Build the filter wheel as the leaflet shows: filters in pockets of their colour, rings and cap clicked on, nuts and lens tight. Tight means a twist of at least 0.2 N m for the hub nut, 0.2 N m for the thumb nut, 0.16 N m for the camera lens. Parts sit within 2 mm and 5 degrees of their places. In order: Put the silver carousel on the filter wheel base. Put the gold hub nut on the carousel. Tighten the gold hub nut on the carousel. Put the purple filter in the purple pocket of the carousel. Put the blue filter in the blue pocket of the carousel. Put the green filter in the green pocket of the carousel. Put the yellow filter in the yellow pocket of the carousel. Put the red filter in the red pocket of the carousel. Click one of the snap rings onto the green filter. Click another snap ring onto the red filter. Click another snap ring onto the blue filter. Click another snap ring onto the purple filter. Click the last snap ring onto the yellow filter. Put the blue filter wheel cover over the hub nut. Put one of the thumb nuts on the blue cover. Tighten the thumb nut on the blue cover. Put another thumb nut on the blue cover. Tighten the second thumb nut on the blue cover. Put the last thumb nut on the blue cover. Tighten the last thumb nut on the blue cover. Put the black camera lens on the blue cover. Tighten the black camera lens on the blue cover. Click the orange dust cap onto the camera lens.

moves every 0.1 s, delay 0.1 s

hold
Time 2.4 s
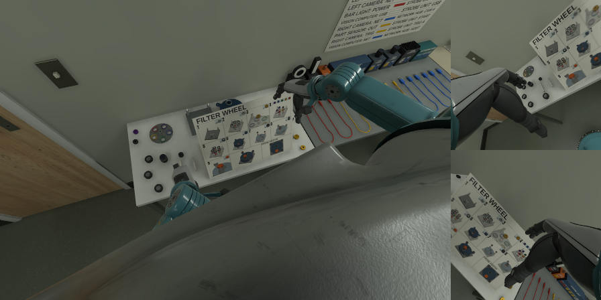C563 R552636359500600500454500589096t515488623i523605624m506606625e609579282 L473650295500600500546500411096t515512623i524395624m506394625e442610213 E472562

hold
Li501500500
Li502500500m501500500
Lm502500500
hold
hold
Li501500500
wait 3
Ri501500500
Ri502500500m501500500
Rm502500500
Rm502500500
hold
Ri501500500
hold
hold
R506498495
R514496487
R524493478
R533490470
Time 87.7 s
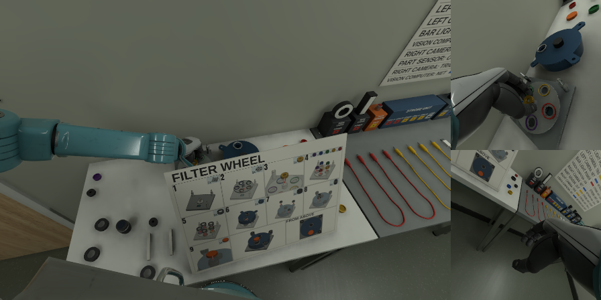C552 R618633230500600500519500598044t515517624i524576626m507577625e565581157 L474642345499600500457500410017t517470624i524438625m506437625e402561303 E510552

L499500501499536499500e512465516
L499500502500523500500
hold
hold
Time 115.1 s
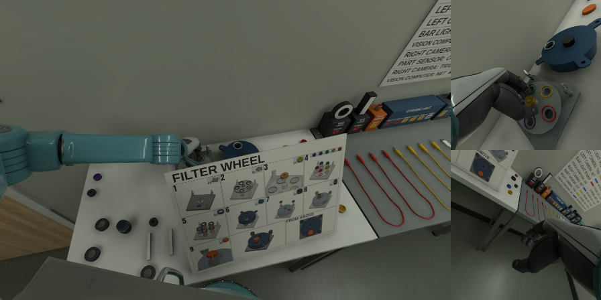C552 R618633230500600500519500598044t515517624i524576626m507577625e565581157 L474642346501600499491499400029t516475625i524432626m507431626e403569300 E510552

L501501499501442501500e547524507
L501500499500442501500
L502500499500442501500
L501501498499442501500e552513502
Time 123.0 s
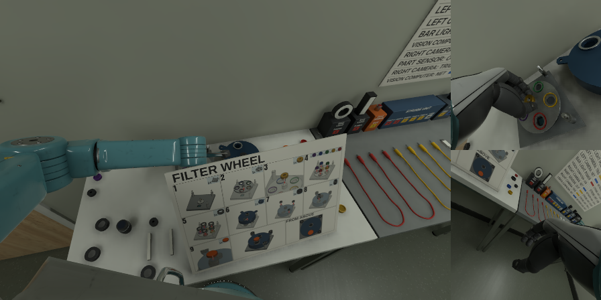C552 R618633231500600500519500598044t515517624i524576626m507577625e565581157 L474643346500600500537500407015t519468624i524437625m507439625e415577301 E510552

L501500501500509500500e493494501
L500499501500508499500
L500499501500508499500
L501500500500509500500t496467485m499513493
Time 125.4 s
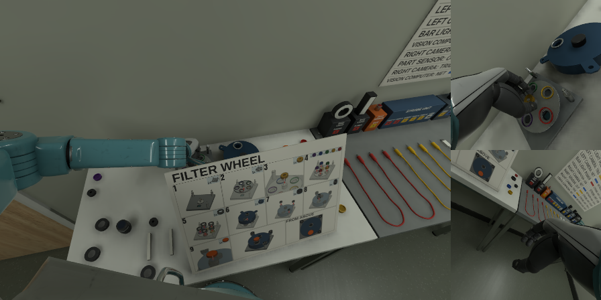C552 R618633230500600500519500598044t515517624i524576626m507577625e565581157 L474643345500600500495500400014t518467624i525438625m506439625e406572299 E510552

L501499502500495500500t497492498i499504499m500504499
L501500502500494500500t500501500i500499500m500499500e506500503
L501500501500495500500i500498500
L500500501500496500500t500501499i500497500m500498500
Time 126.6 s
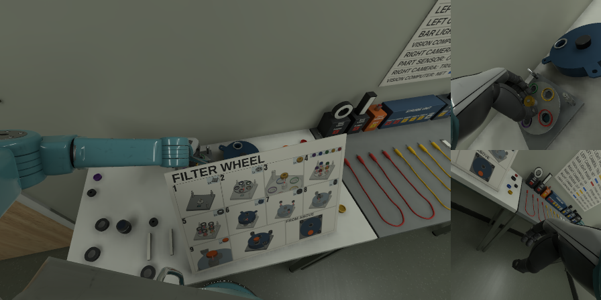C552 R618634230500600500519500598044t515517624i524576626m507577625e565581157 L474643346500600500498500400029t516476624i525432625m506432625e406572300 E510552

L500500500500528500500e485485499
L499500500500530500500
L499500500500529500500
L500500500499527499500
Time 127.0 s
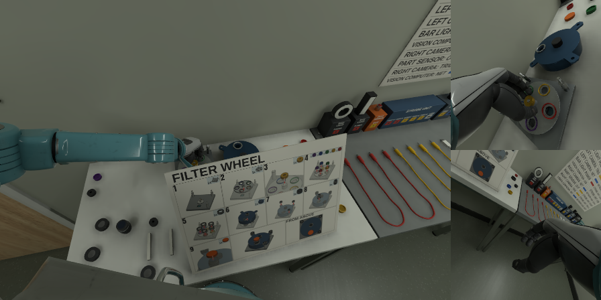C552 R618633230500600500519500598044t515517624i524576626m507577625e565581157 L474643346499600500459500409028t515475624i524432626m506432625e401566299 E510552

L500500500499523499500
L500500501500517500500
L500500500500510500500
hold
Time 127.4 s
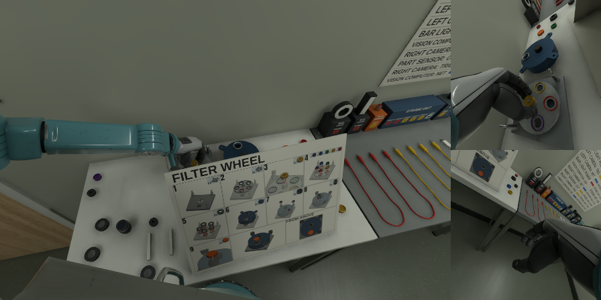C552 R618633230500600500519500598044t515517624i524576626m507577625e565581157 L474643346500600500431500428028t515475624i524432626m506432625e399561301 E510552

hold
Lt500501501i500501500
Lt500497501i500505500m500504501
Lt500496500
Lt500494500i500506500m500505500
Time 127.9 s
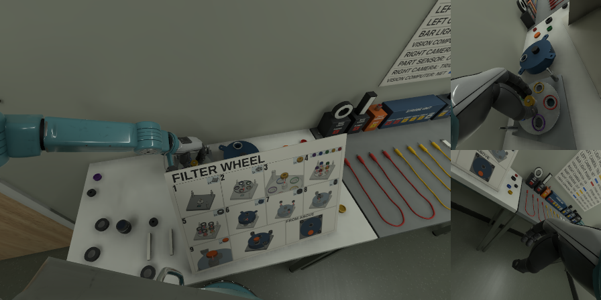C552 R618633230500600500519500598044t515517624i524576626m507577625e565581157 L474643346500600500429500430027t515475625i524433626m506433625e399560301 E510552

Lt500494500i500506500m500506500
Lt499500500i500506500m500506500
Lt500498499i500502499m500501499
Lt501487496i499506498m500504497
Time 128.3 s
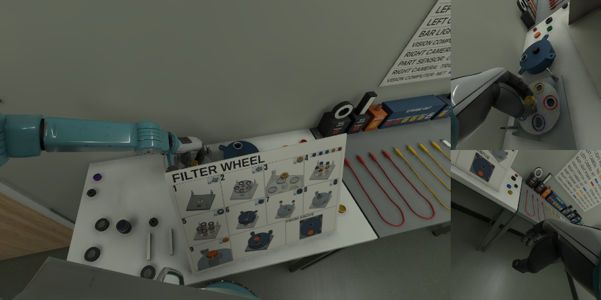C552 R618633230500600500519500598044t515517624i524576626m507577625e565581157 L474643346500600500429500430019t515473625i524439626m506438626e399560301 E510552

Lt502477492i498509496m499508495
Lt503472490i498513495m499512495
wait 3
L499499500
L497499499
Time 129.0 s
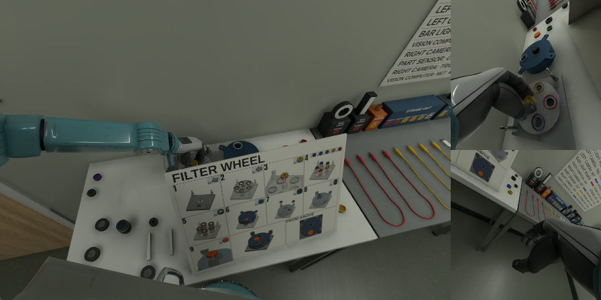C552 R618633230500600500519500598044t515517624i524576626m507577625e565581157 L474643346500600500429500430015t515470624i525439625m506439625e399560301 E510552

L494500497
L490500495
L486500493t502477491i496516494m500513494e490494495
L484500491
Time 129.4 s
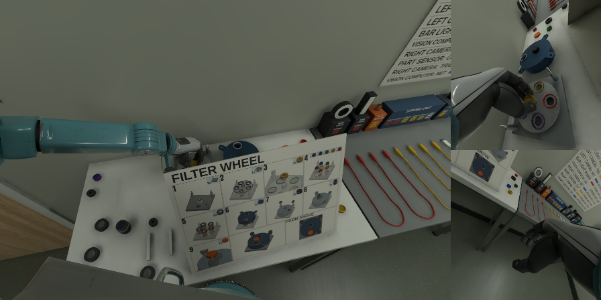C552 R618633230500600500519500598044t515517624i524576626m507577625e565581156 L472643345500600500429500430015t516467624i525437626m505438626e397560300 E510552

L482500491
L482500491t501479492
L481500491
L482501491
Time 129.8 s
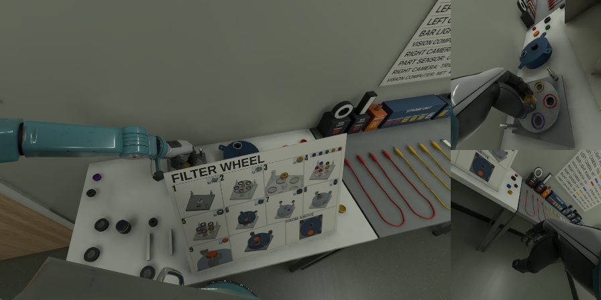C552 R618633230500600500519500598044t515517624i524576626m507577625e565581156 L467642342501600500429501430015t516467624i525437626m506437626e392558297 E510552

L482501491
L482500490
L481501490
L481501490
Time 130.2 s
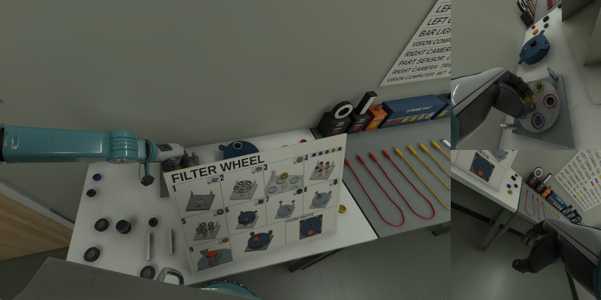C552 R618633230500600500519500598044t515517624i524576626m507577625e565581156 L460642339501600500428501430015t516467624i525437626m506437626e388557293 E510552

L482500490
L482501490
L482501491
L481500491
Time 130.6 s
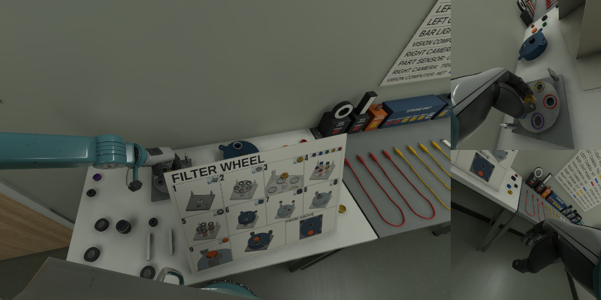C552 R618633230500600500519500598044t515517624i524576626m507577625e565581156 L454642335501600500428501430015t516467624i525437626m506437626e383555288 E510552

L481501490
L481501490
L482501490i496518493m500515493
L481500490
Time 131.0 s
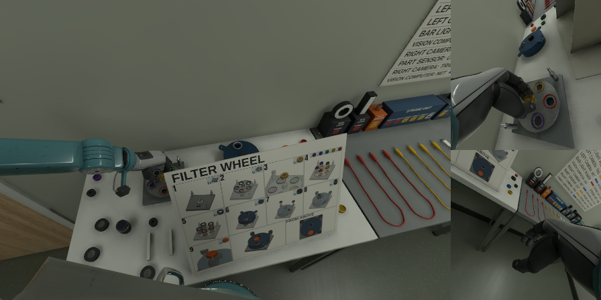C552 R618633230500600500519500598044t515517624i524576626m507577625e565581156 L448642332501600500428501430015t516467624i525436626m506437626e379553284 E510552

L481501490
L482501491
L482501491
L482500490
